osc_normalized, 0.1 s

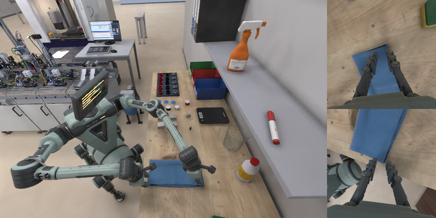R 598 5 69, 0 27 -96, 78 -60 -17, 28. L 779 200 64, 22 22 -95, 59 -81 -6, 26. Camera 879 -119 826, -53 50 -69, 71 71 -4

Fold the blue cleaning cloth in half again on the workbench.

[-0.032, -0.096, 0.066, -0.051, -0.063, 0.195, 0.46, -0.011, 0.023, 0.017, -0.027, 0.025, -0.197, 0.49]
